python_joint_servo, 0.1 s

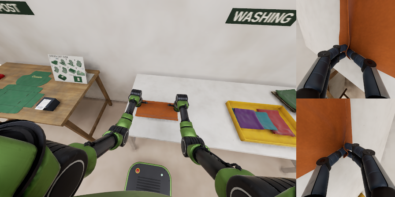R joints -5 24 68 0 -94 7, 692 -176 31, 62 -2 -79, 79 -3 62, 0, tips 0 -6 146, 12 6 147, -12 6 148. L joints -5 24 67 0 -93 3, 695 171 29, 62 -2 -79, -79 3 -62, 0, tips 0 9 147, 12 -4 148, -12 -5 148. Torso joints 642. Base. Head 8 52. Camera 109 10 861, 61 9 -79, 14 -99 0
right.servo_j([-0.090, 0.416, 1.192, 0.006, -1.639, 0.120])
right.gripper.move(0.000)
right.move_thumb(0.000, -0.006, 0.146)
right.move_index(0.012, 0.006, 0.147)
right.move_middle(-0.012, 0.006, 0.148)
left.servo_j([-0.088, 0.423, 1.174, 0.001, -1.625, 0.052])
left.gripper.move(0.000)
left.move_thumb(0.000, 0.009, 0.147)
left.move_index(0.012, -0.004, 0.148)
left.move_middle(-0.012, -0.005, 0.148)
torso.move(0.642)
base.move(0.000, 0.000, 0.000)
head.move(0.140, 0.907)

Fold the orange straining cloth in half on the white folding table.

right.servo_j([-0.090, 0.426, 1.179, 0.006, -1.635, 0.121])
right.move_thumb(0.000, 0.010, 0.139)
right.move_index(0.012, -0.005, 0.142)
right.move_middle(-0.012, -0.009, 0.141)
left.servo_j([-0.088, 0.437, 1.158, 0.001, -1.623, 0.052])
left.move_thumb(0.000, -0.007, 0.139)
left.move_index(0.012, 0.009, 0.142)
left.move_middle(-0.012, 0.008, 0.142)
